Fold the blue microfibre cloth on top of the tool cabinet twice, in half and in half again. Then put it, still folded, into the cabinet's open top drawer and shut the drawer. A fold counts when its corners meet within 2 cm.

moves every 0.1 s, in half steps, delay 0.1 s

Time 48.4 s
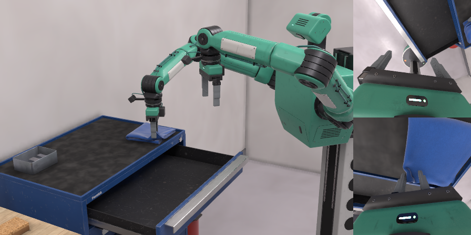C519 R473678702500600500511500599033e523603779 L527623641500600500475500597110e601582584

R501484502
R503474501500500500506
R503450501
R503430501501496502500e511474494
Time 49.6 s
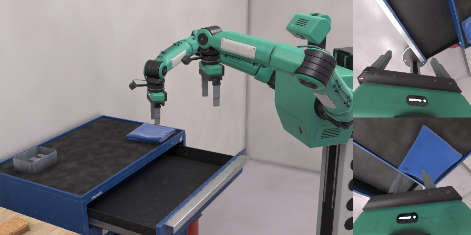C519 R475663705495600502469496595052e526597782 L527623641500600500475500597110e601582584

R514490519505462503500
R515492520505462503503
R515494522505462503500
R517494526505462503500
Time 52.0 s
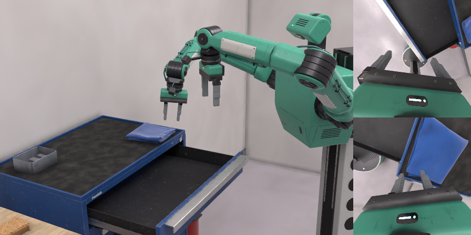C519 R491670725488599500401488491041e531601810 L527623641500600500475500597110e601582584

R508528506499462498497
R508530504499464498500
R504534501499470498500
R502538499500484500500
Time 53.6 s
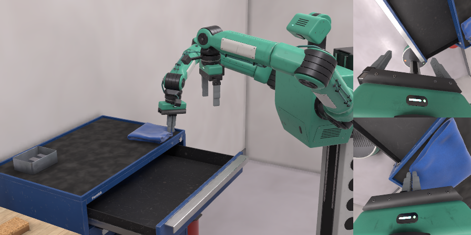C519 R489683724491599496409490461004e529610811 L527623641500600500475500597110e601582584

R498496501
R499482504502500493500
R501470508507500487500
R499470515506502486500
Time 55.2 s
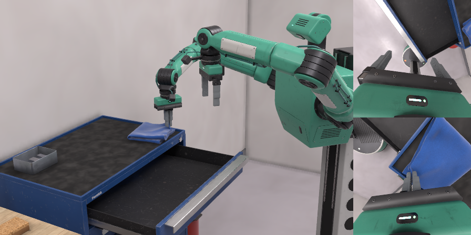C519 R487679731500600500408500461004e530609812 L527623641500600500475500597110e601582584

hold
R502500499
R502496499500500500497
hold
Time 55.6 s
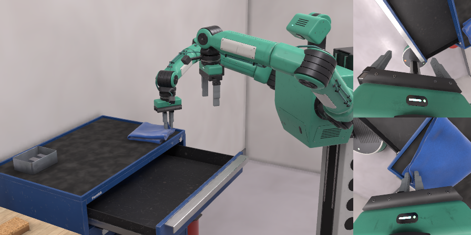C519 R487681731500600500408500461014e529610812 L527623641500600500475500597110e601582584

hold
R502498499500500500516
R502496499
R502492499500500500516
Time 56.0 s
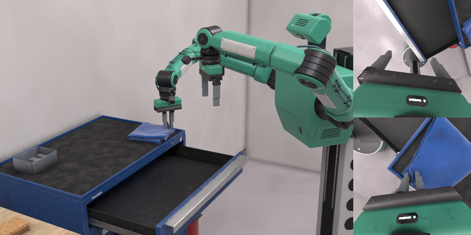C519 R487681730500600500408500461026e529610812 L527623641500600500475500597110e601582584

R503484501
R503474501500500500513
R503450501
R502430499501504502500e509468495
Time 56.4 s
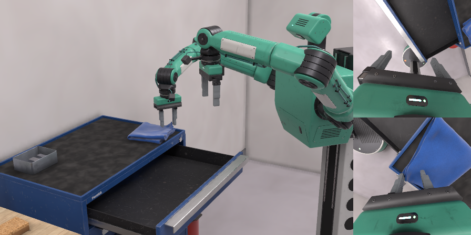C519 R487677730500600500408500461046e529609812 L527623641500600500475500597110e601582584

R502442499501516504500
R503468497502528506505
R503488495502536506500
R500490494502538508500
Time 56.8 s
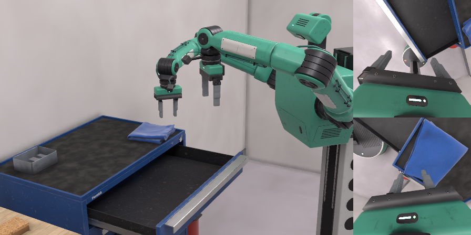C519 R487667730497600501404498474051e531604812 L528623641500600500475500597110e601582584

R499490490502538508500
R500488487501538508505e500480481
R501488485501536508500
R501488483499536509500
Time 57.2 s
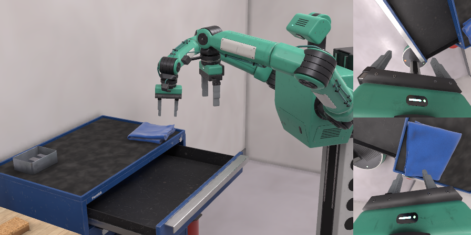C519 R486665728493600503400493501056e531601809 L527623641500600500475500597110e601582584

R500492481499538509500
R498492482499538509504
R500492479499536509500
R500492481498534507500e498486473
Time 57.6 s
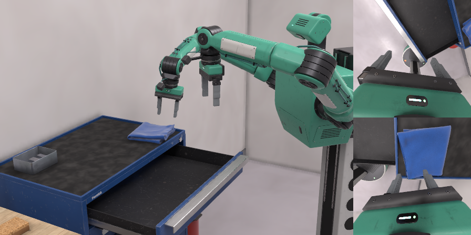C519 R486664724488599505405487528060e531597805 L527623641500600500475500597110e601582584

R500494487497522505500
R501496496499508503500
hold
hold
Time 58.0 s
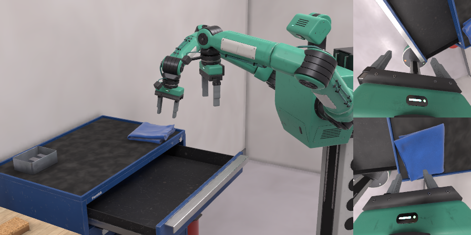C519 R486663721486599506410484540060e531595802 L527623641500600500475500597110e601582584

hold
R498500473497514499497
R493504446494530495493
R491508433492538494500
R491510438492538494497e483506438
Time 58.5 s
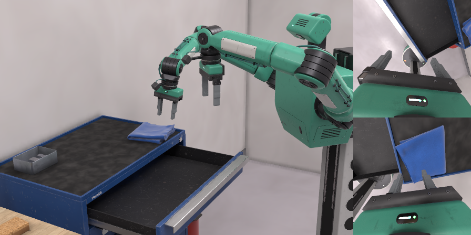C519 R485664716488599506414487549053e529596797 L528622641500600500475500597110e601582584

R494512447492538494500
R496514455492538496496
R497518465494538495500
R497522471494538494497
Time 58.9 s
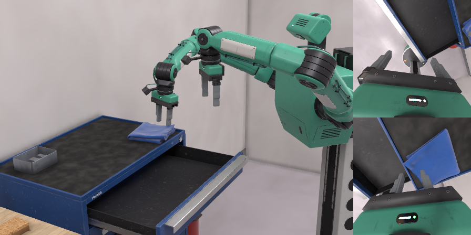C519 R483666705493600503431493572046e526597786 L527623641500600500475500597110e601582584

R498524480494538494500
R500526487496536493500e492514482
R503536495496526495500e491518486
R504546499497514499500e491522490
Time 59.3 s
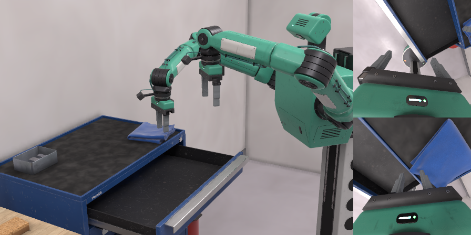C519 R482672700499600501452499588043e524600781 L527623641500600500475500597110e601582584

R503548501e490526495
R501536502e492520494
R501520502
R503506501500500500489
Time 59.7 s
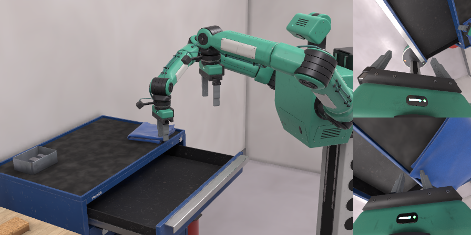C519 R482681699500600500458500591043e523604780 L527623641500600500475500597110e601582584

R502498506
R499498509500500500488
R497498511
R497500511500500500490
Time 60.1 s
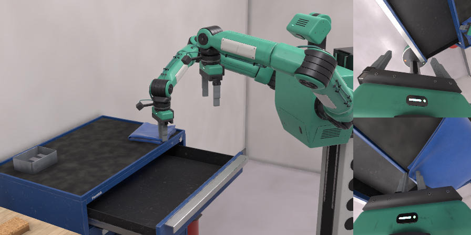C519 R482682700500600500458500591021e523604781 L528623641500600500475500597110e601582584

R497498511
R497498511500500500495
R497498511500500500495
R497500511
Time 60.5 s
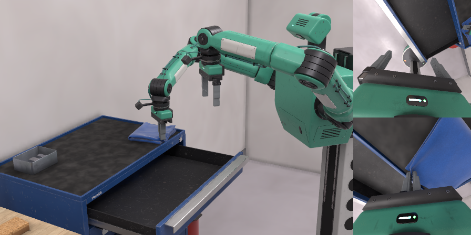C519 R481682702500600500458500591005e523604782 L527623641500600500475500597110e601582584

hold
R499496504
R498482501500504500490
R492470501500508500500
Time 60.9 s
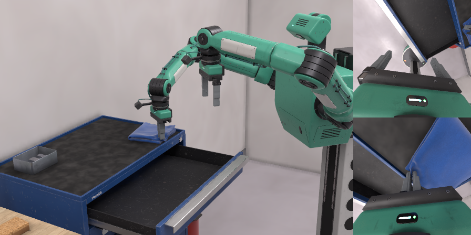C519 R480682704500600500458500591005e523605783 L527623641500600500475500597110e601582584

R484472501500510500500
R477484501500508500500
R484494501
hold
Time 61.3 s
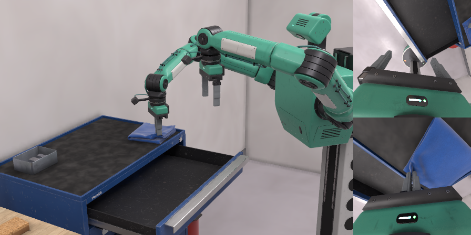C519 R477677704501600500463500593004e523604782 L528623641500600500475500597110e601582584

R501498502499502503500
hold
R503498501500500500500
hold
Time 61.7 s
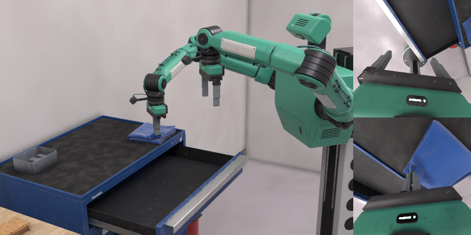C519 R476677704500600500465500593004e523604782 L527623641500600500475500597110e601582584

R502498499
hold
R508502498e499498492
R511506496
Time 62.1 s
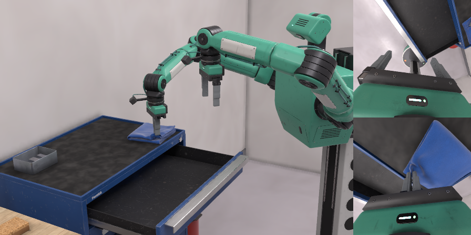C519 R476677704500600500464500593004e523604782 L527623641500600500475500597110e601582584

R510510497
R504512501500500500512
R503508501
hold
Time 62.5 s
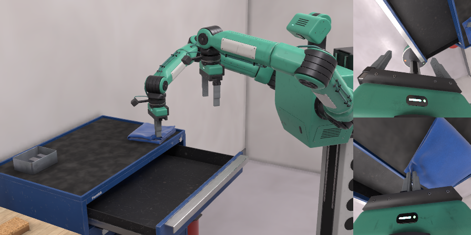C519 R477679703500600500464500593011e523604781 L528623641500600500475500597110e601582584

hold
R503496501500500500517
R503494501
R501492502500500500507
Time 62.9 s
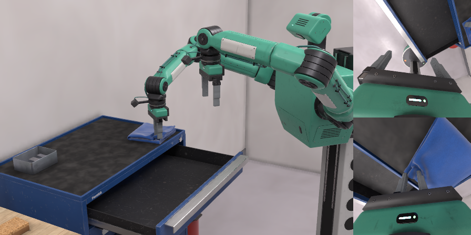C519 R477680703500600500464500593033e523604781 L527623641500600500475500597110e601582584

R501486502
R503474501500500500506
R503448501
R503430501501498502500e511472496
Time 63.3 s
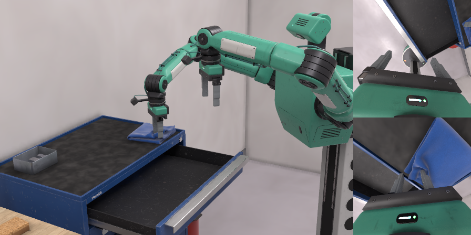C519 R477677703500600500464500593046e523603781 L527623641500600500475500597110e601582584

R503440503501486504500e510476497
R506468505502472506505e506486500
R506486511504464505500
R507490517504464505500
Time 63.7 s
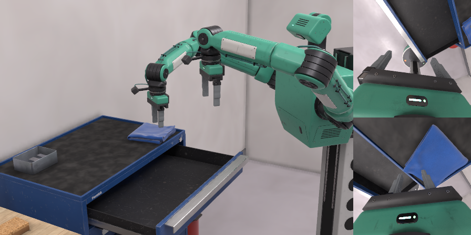C519 R477666703498600501455498589051e525598782 L528623641500600500475500597110e601582584

R511490522504464505500
R517490526506464506504
R520490531506464506500
R519492534506464505500
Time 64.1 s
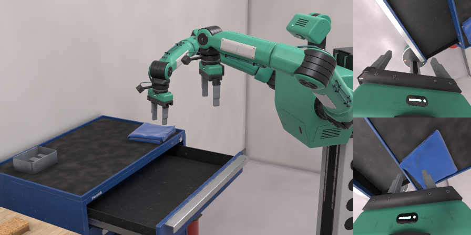C519 R479665707493600503433493574055e526597787 L527623641500600500475500597110e601582584

R520494538506464505500e511492534
R523494541508464504505
R525494545508466506500
R525496545508468504500
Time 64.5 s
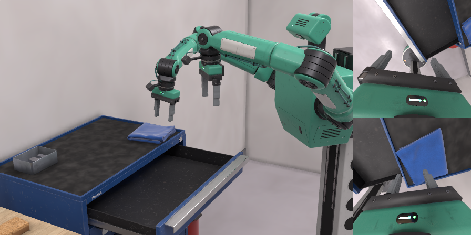C519 R483663715489599505417488554060e529595795 L527623641500600500475500597110e601582584

R516498531505480503500
R508498512502492499500
hold
R501498497500500500500
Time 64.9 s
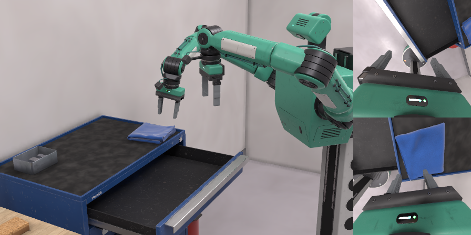C519 R486663721486599506410484540060e531595801 L528623641500600500475500597110e601582584

R502504499500500500486
R507534508501504502500
R509566514501508502500e490522503
R507582515501508502500e487528500
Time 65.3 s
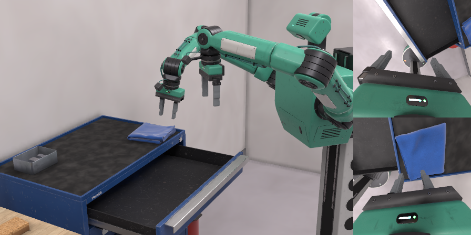C519 R487666721486599507410484541046e530596802 L527623641500600500475500597110e601582584

R504578507501506502500e486530494
R503564503501504502500e485528492
R504546501e489520493
R503524501
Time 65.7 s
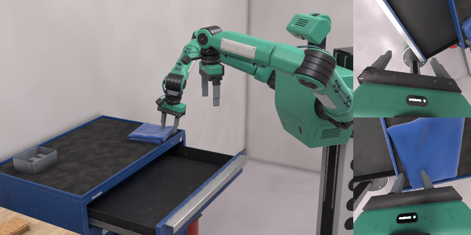C519 R487682723485599508412483545046e528602801 L527623641500600500475500597110e601582584

R503508501500500500488
R499502503
R495504504499500498480
R493504504
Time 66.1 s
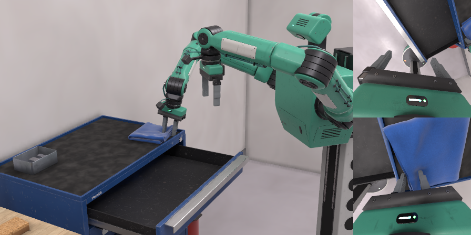C519 R487684723484598508412482545035e528602801 L528623641500600500475500597110e601582584

R494506506499500498490
R492506507500500500490
R494506506499500498492
R492506507499500498492
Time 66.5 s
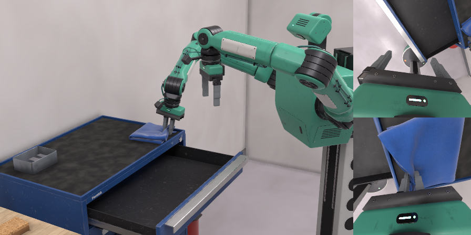C519 R486684724484598508412482545016e528603801 L528623641500600500475500597110e601582584

R492510507499500498495
R494510506500500500495
R497510505500500500495
hold
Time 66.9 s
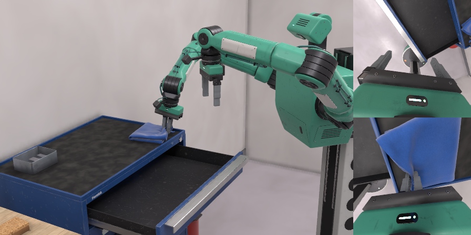C519 R484684724484598508412482545010e528603802 L528623641500600500475500597110e601582584

hold
R495480506501500502500 L524510488500500500473
R490450509503500503500 L548522474500500500460
R488428508503498503500e513470500 L562528465500500500460
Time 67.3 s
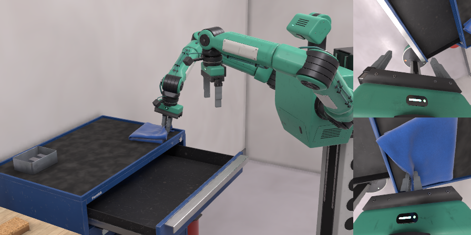C519 R483681725483598508412482545009e528603802 L530624639500600500475500597098e602583582

R492418507504496505500 L564528465500500500460
R487414511506486505500 L565528467500500500460e551520461
R480412517508476504500 L561528468500500500460
R476412516509470503500 L559528469500500500472
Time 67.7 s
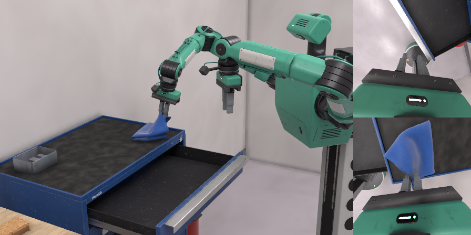C519 R480665727480598510410478538009e531596803 L543631632500600500475500597018e613588573

R476420512509466503500e510474493 L555526470
R485434486504464501500 L536516482
R497448459498462501500 L517504493
R507462431494464500500 L503500501
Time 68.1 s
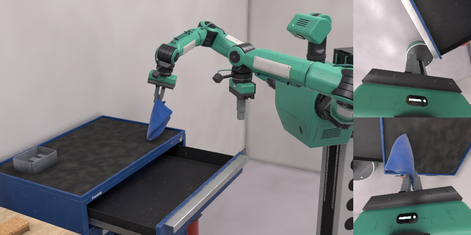C519 R476649726477597509404476514009e534591803 L552635627499600500475499597000e622593566

R513470410492466501500e486496450
R518478398492466501500e485496440 L501498502
R522484397492466502500e485500440
R519490400490464503500e484508442
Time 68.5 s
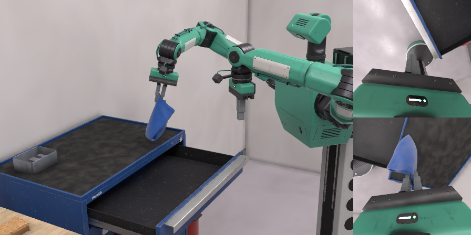C519 R478644707476597498403476491009e531590794 L552635627500600500474500597000e622593566

R517496402490462503500e484512444
R515500403491462505500e484516444
R517502402490464507500e484518442
R517502402490462509500e486518444
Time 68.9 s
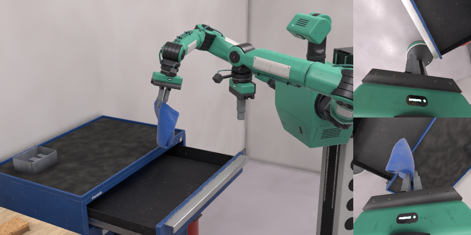C519 R481643686475596486410472468008e529591782 L552635626500600500475500597000e623593566

R517502402490462509500e488520441
R516502405490462509500e489522440
R517504407491464511500e491524440
R515506409492464513500e494524441
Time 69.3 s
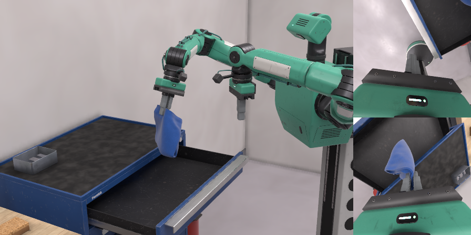C519 R484644665475593473423464447008e526595770 L552635626500600500474500597000e623593566

R514506412492464513500e494526443
R512514419490466516500e492530450
R513526422490466516500e493534452
R511540429492468515500
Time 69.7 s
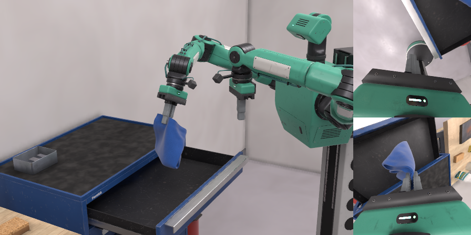C519 R487647647474589462442454433008e525599759 L552635626500600500475500597000e623593566

R510544440492472515500
R506528465495482510500
hold
hold
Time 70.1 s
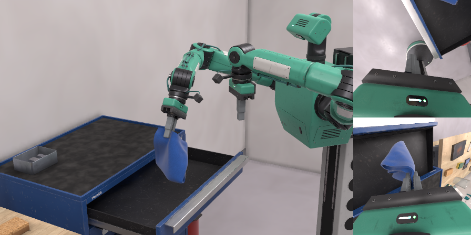C519 R488655636474585454457447426008e524606752 L552635626500600500474500597000e623593566

hold
hold
hold
L503498503
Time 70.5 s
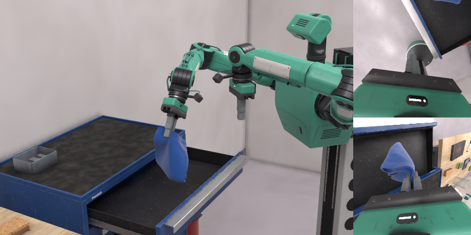C519 R488654636474585454457447427008e524606752 L552635626500600500475500597000e623593566

R501500504
hold
hold
hold
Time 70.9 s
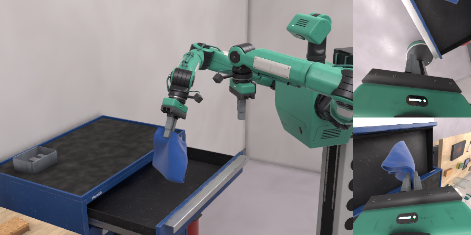C519 R488655636474585454457447427008e524607752 L552635627500600500475500597000e623593566

hold
hold
hold
hold
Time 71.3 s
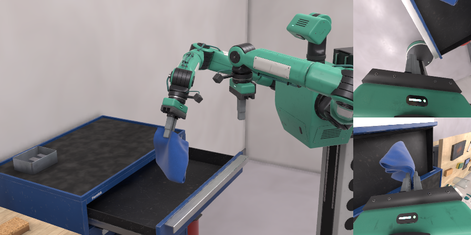C519 R488655636474585454457448427008e524607752 L552635626500600500475500597000e623593566

hold
hold
hold
hold
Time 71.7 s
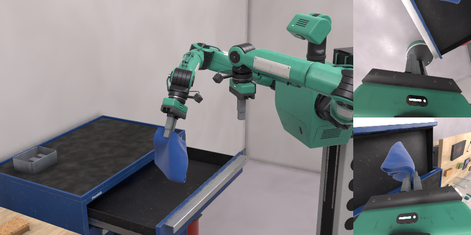C519 R488655636474585454457447427008e524607752 L552635626500600500475500597000e623593566

hold
hold
hold
hold
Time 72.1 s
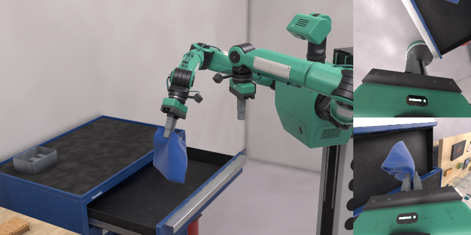C519 R488655636474585454457447427008e524607752 L552635626500600500475500597000e623593566

hold
hold
hold
hold
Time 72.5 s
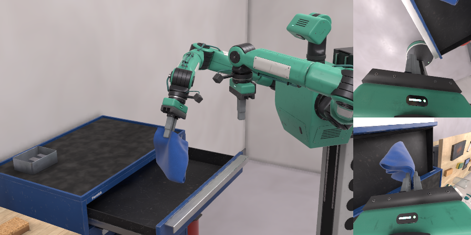C519 R488655636474585454457447427008e524607752 L552635626500600500475500597000e623593566

hold
hold
hold
hold
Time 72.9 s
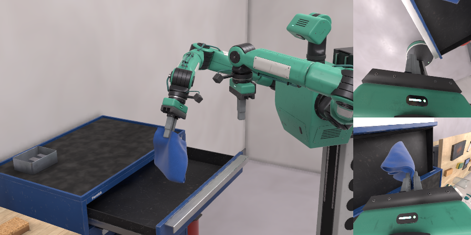C519 R488655636474585454457447427008e524607752 L552635626500600500475500597000e623593566

hold
hold
hold
hold
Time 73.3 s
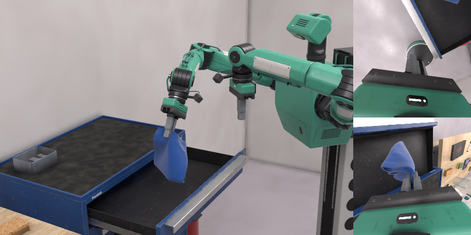C519 R488655636474585454457447427008e524607752 L552635626500600500475500597000e623593566

hold
hold
hold
hold
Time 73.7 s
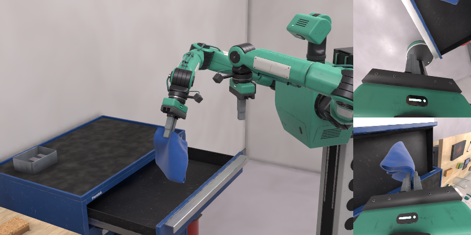C519 R488655636474585454457447427008e524607752 L552635626500600500475500597000e623593566

hold
hold
hold
hold
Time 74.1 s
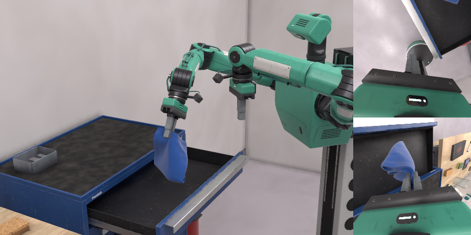C519 R488655636474585454457447427008e524607752 L552635626500600500475500597000e623593566

hold
hold
hold
hold
